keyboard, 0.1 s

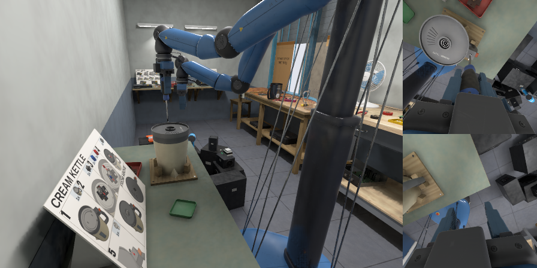R -100 262 1154, 0 100 0, 3 0 100, 57. L -157 146 956, 0 100 0, -50 0 87, 33. Base. Camera 507, 0 35 94, 100 -1 0

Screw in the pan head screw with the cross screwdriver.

L> q10 x33
